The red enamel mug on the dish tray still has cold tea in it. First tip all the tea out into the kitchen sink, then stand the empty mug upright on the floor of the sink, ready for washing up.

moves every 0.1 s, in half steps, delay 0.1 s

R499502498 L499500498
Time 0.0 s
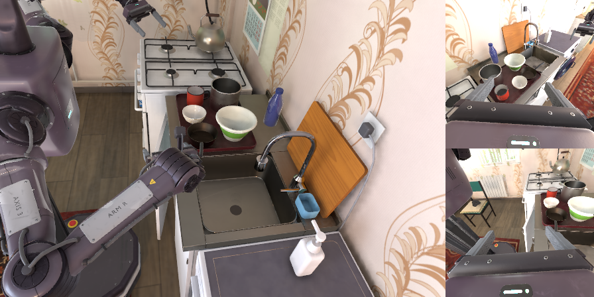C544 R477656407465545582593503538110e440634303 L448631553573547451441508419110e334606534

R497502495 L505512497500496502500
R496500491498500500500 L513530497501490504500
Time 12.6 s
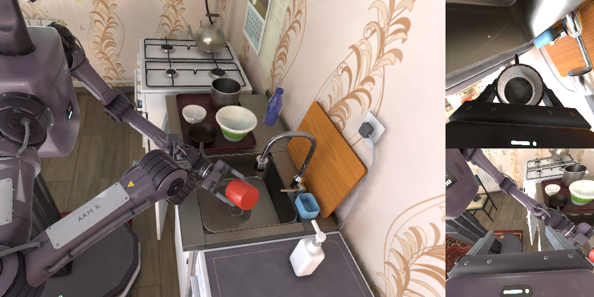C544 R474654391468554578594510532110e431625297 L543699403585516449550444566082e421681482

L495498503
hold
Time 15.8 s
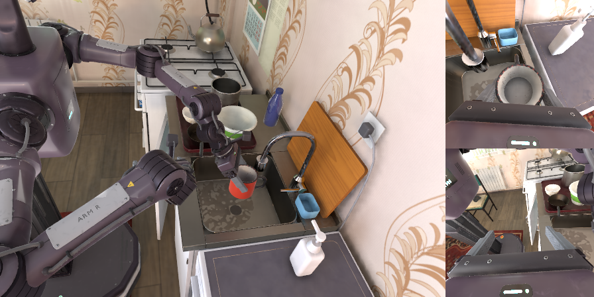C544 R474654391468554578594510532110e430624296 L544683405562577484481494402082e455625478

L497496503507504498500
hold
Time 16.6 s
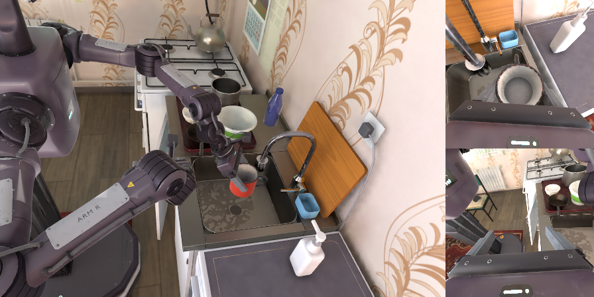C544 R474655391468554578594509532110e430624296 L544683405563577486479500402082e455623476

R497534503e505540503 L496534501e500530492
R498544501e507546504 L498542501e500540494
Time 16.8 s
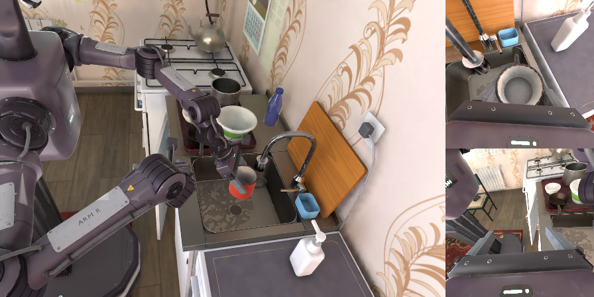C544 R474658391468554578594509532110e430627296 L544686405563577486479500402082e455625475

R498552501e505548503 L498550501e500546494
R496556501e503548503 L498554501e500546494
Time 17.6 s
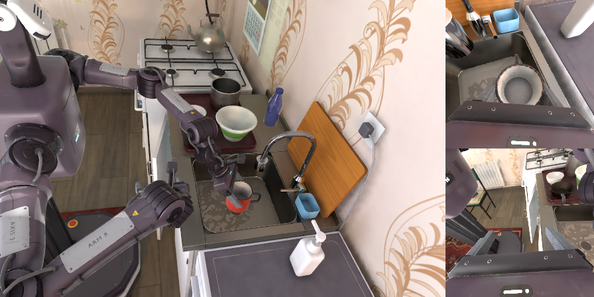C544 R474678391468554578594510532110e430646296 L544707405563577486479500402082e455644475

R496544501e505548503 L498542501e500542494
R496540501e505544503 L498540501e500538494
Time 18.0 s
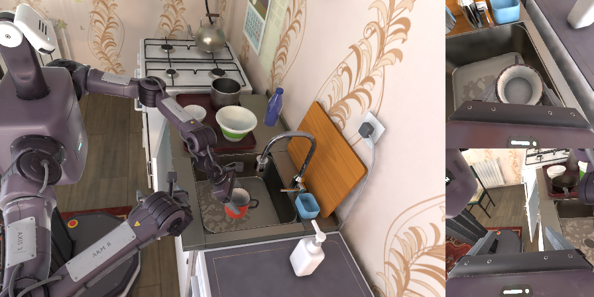C544 R474687391468554578594510532110e430655296 L544716405563577486479500402082e455654475

R498544501e505546503 L498542501e500540494
R498542501e505546503 L498540501e499538496
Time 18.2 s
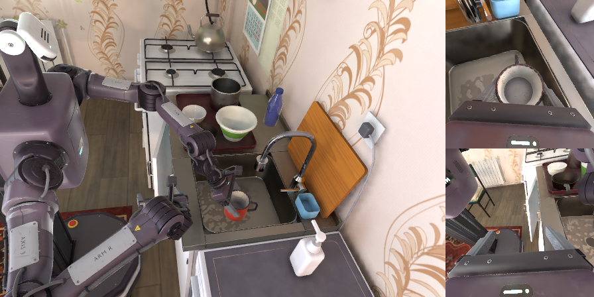C544 R474692391468554578594510532110e430659296 L544721405563577486479500402082e455658475

R495536503e505542503 L498534501e499534496
R495526503e506536501 L495524503e501526496
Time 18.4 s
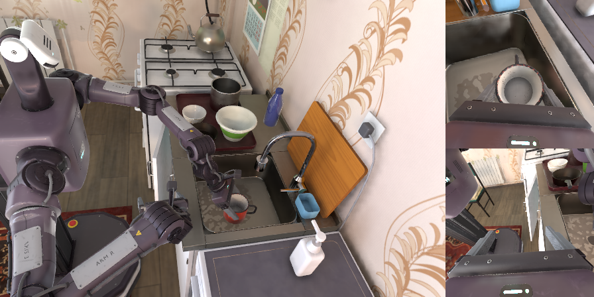C544 R474696391468554578594510532110e430664296 L544725405563577486478500402082e455663475

R496516501e506528501 L495514503e501518496
hold
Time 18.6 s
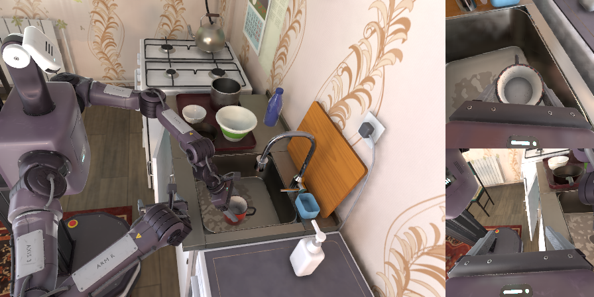C544 R474699391468554578594509532110e430668296 L544727405563577486478500402082e455666475

hold
L498498501
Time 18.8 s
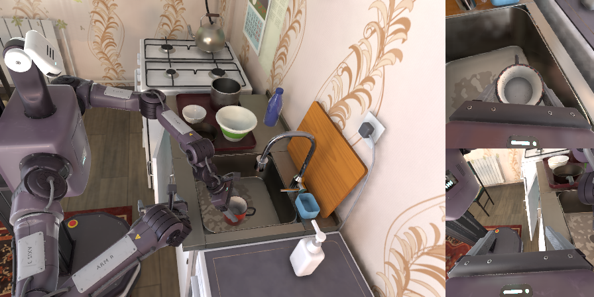C544 R474699391468554578594510532110e430670296 L544727405563577486479500402082e455668475

hold
hold
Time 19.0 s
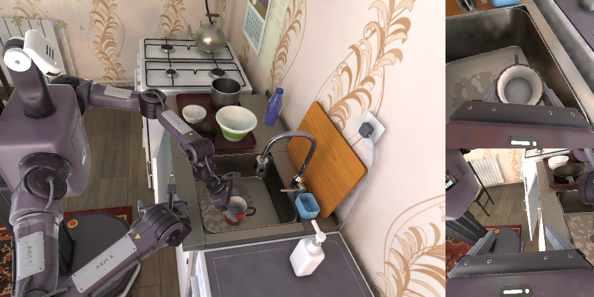C544 R473699391468554578594509532110e430669296 L544727405563577486479500402082e455667475

L510516511
L522532518
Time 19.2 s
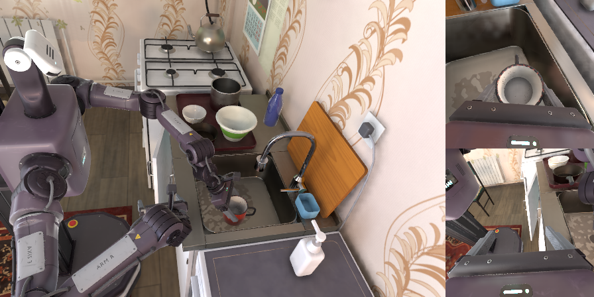C544 R474699391468554578594510532110e430669296 L544728405563577486478500402082e455667475

L530544522
L531552524
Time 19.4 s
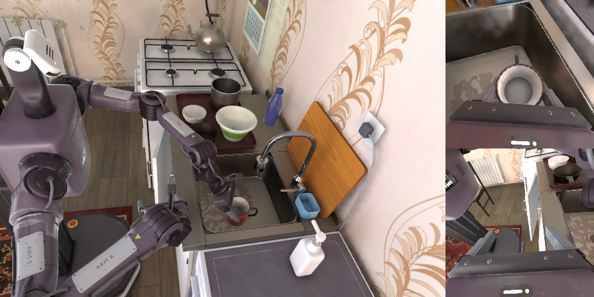C544 R474699391468554578594510532110e430670296 L547732408563577486479500402082e455669475

L530552522
L524550520
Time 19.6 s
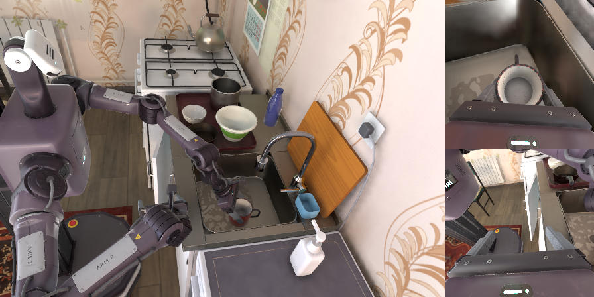C544 R474699391468554578594510532110e430670296 L551738410562577486479500402082e455672473

L515542514
L508534510
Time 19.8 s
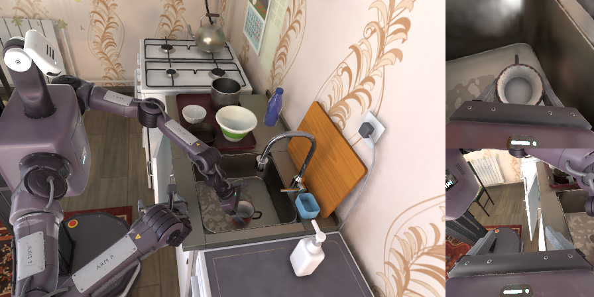C544 R474699391468554578594510532110e430669296 L554744412563577486479500402082e454675471

L503526505
L501522504
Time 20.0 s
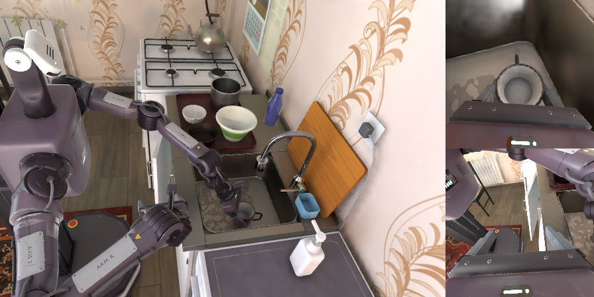C544 R474699391468554578594510532110e430669296 L555747413563577486479500402082e454677469

L499516504
L498512501
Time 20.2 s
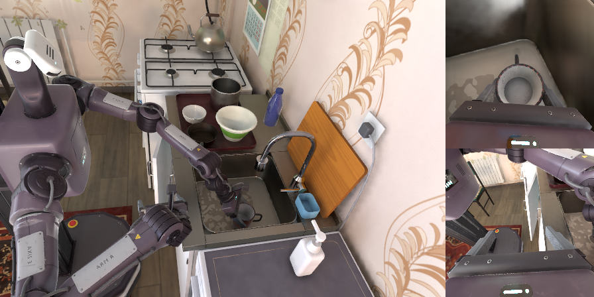C544 R474699391468554578594510532110e430669296 L555749413563577486478500402082e454678468

L496508501
hold
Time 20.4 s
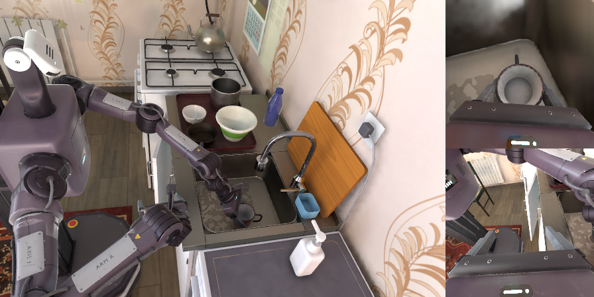C544 R473699391468554578594509532110e430669296 L556749413563577486479500402082e454678467

R500502502
hold
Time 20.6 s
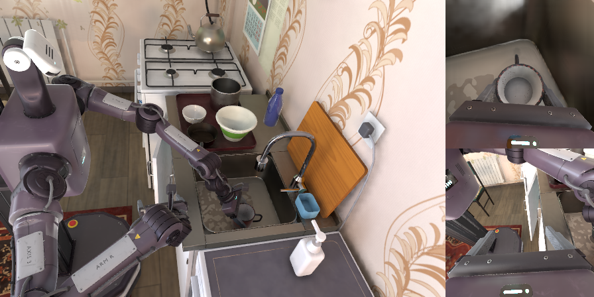C544 R473699391468554578594510532110e430670296 L556749413563576486479500402082e453679467

L498500501
hold
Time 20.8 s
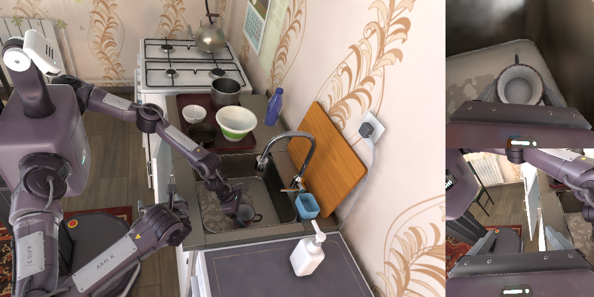C544 R474699391468554578594510532110e431670296 L556749413563576486479500402082e453679467

hold
hold
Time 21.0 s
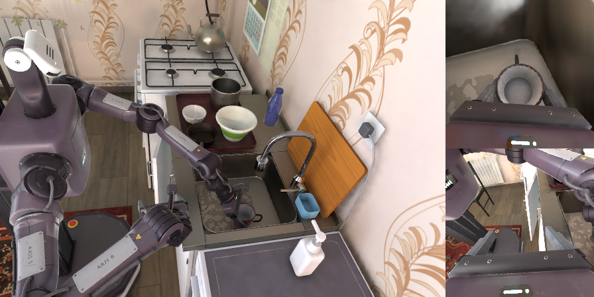C544 R474699391468554578594510532110e431670296 L556749413563577486479500402082e453678467

L495500503500500500528
hold
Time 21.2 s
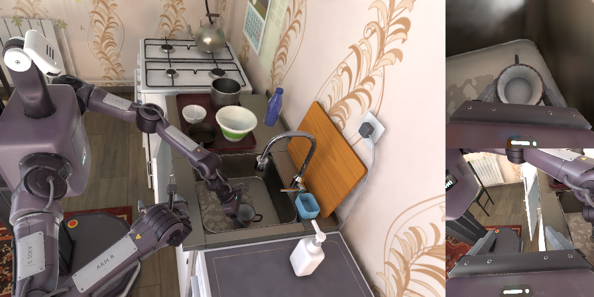C544 R474699391468554578594510532110e430670296 L556749413563577486479500402082e454678467

L498500501
hold
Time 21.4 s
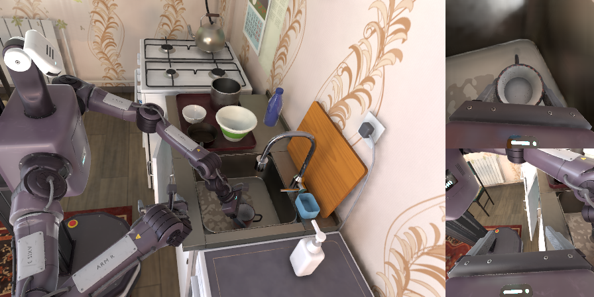C544 R474699391468554578594510532110e430670296 L556749413563577486479500402082e454678468

hold
hold
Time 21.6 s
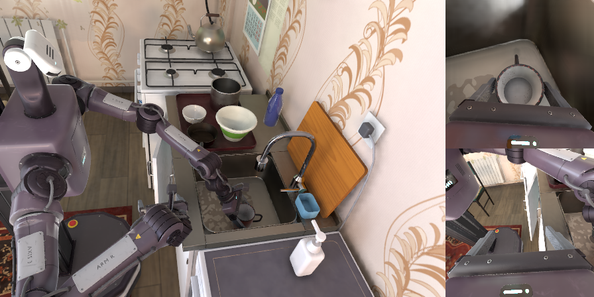C544 R474699391468554578594510532110e430670296 L556749413563577486479500402108e453678467

L495500503
L489490503
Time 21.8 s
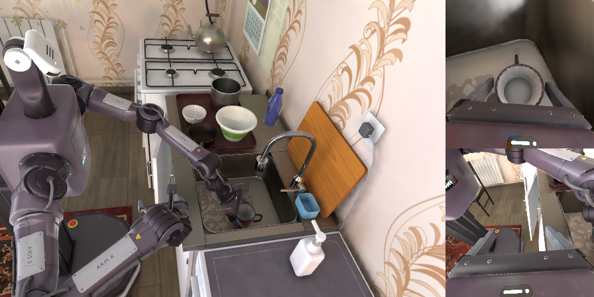C544 R474699391468554578594510532110e430670296 L556750413563577486479500402110e453678467

L480478505
L471460509
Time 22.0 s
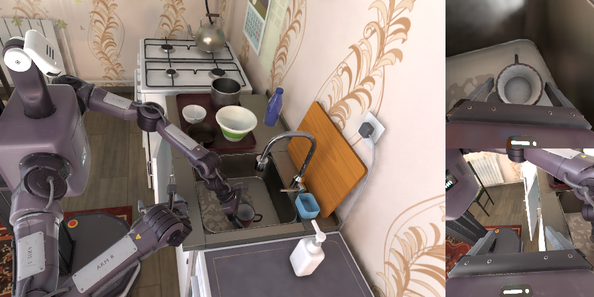C544 R474699391468554578594510532110e430670296 L554748413563577486479500402110e454678469

L467444510
L465430510
